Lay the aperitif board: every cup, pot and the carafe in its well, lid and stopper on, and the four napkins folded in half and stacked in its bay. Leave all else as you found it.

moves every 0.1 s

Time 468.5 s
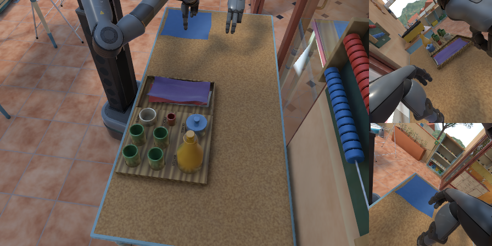C555 R506666508499600500517500598079t517499624i528594625m506594625r487540567e442632424 L552666501500600499513501599079t517501624i528406624m506405625r487460567e534583605

R494515539500502500500 L494516539
R491516539500502499500 L491516538500499500500
R489516539501502499500 L490516538500498500500
R488515539501502499500 L489516538500498500500
R487515539 L489516537500498501500
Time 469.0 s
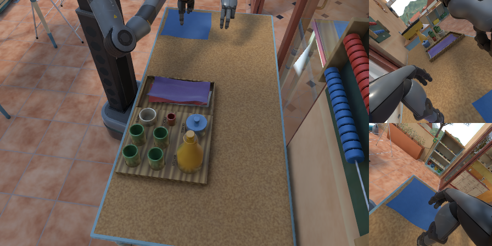C555 R502676531499600500522500598079t517499624i528594625m506594625r487540567e447642436 L548675524501600499510501600079t517501624i528406624m506405625r487460567e526583621

R488515538500502500500 L489516538500498501500e484495521
R488515538 L489516538500498500500
R488516538501502499500 L489516537500498500500
R487517537501502499500 L488518537500498500500
R486516535 L487518535
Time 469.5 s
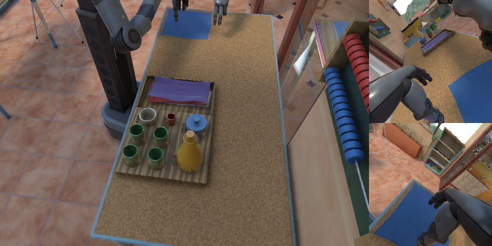C555 R495685552499600501525500597079t517499624i528594625m506594625r487540567e449650451 L542685544501600498506502600079t517501624i528406624m506405625r487460567e517581632

R485516531500501500500 L486517531500499500500
R486516526 L486517526
R487515521 L487515521
R488514517501500499500 L489513517
R490511513 L491511513
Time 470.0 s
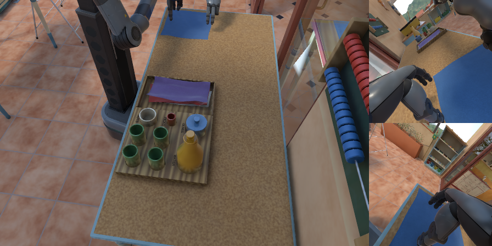C555 R488694566500600500526500596079t517499624i528594625m506594625r487540567e447654462 L535693558501600498505502600079t517501624i528406624m506405625r487460567e511581637

R492509510 L492510510
R494506507 L494507507
R496504504 L496504505
R498502502
hold
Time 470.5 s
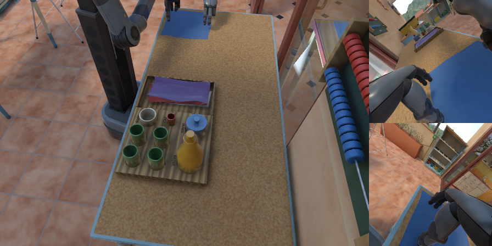C555 R485697569500600501526499596079t517499624i528594625m506594625r487540567e445656464 L533697562501600498505502600079t517501624i528406624m506405625r487460567e510582638

hold
R500501499 L500502500
R500504499 L500504500
R499507499 L499507500500499501500
R499510498 L498509500501499501500
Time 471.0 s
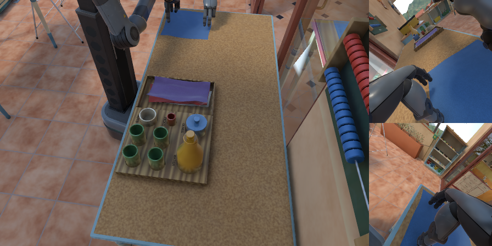C555 R485699569500600501526499596079t517499624i528594625m506594625r487540567e445656464 L532699562500600498504502600079t517501624i528406624m506405625r487460567e510583638

R500510498 L498509501
R500508498 L499508500
R500506498 L499506501
R500505499 L499504501
R500505500 L500504500
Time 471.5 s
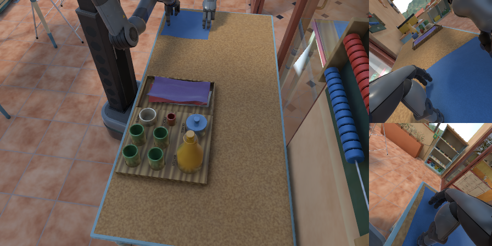C555 R485703568500600501526499596079t517499624i528594625m506594625r487540567e444656464 L532702562500600499504501600079t517501624i528406624m506405625r487460567e512585637

R500506500 L500506500
R500505500 L500506500
R500504500e500501500 L500504500e504500497
R500503500e497502501 L500503500
R500502500e497502501
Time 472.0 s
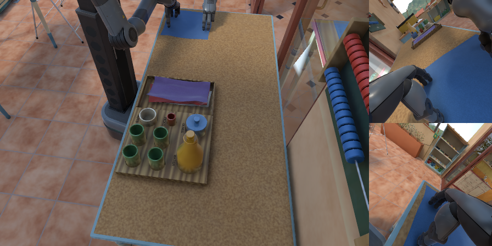C555 R485705568500600501526499596079t517499624i528594625m506594625r487540567e443657464 L532705562500600499504501600079t517501624i528406624m506406625r487460567e513586636

R500501500e499500500 L500502500
R500501500
Lm500499500
hold
hold
R500501500 L500502501m500499500
R500502500m500501500 L500503501
hold
R500502499
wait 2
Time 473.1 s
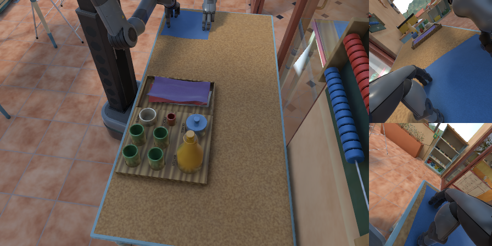C555 R485706568500600501526499596079t517499624i528594625m506595624r487540567e443657464 L532705562500600498504502600079t517502624i528406624m506406624r487460567e513586635

Lt501494500i499507501m500508501
Lt502488500i499512501m500512501
Lt502488500i499510500
hold
Rt501499500
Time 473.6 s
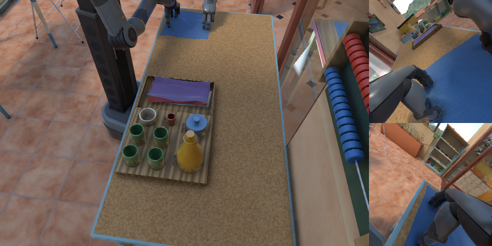C555 R485706568500600501526499596079t517499624i528594625m506595625r487540567e443657464 L532705561500600498504502600062t518492624i527417625m506411625r487460567e513587635

hold
Lt501496500
Lt501494500
Lt501493500
Lt501492500
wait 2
Lt501497499
Rt502508500i499494500m500493500 Lt500499499
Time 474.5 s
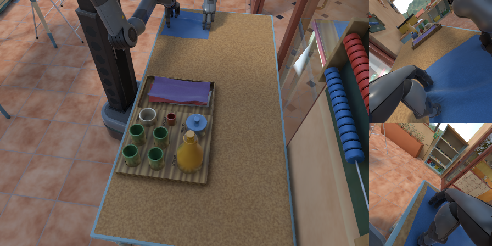C555 R485706568500600501526499596078t517499624i528594625m506595624r487540567e443657464 L532705561500600498504502600054t519485623i527418625m506412625r487460567e513586635

Rt503512500i499490500m500488500 Lt500502500
Ri499491500m500488500 Lt499504501
Ri499494500
Rt501506500 Lt499505500
Lt499508500
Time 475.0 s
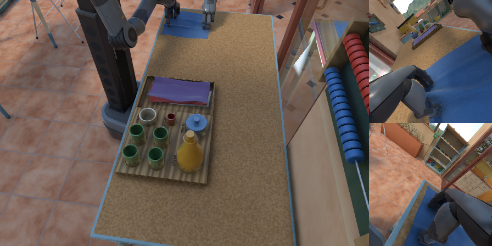C555 R485706568500600501526499596061t518506623i527583625m506584625r487540567e443657464 L532705561500600498504502600055t519487624i527418625m506414625r487460567e514587635

Lt499510500
Lt500504500
Lt500499500
Lt500497500
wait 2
R500503501
hold
R500503501499501500500
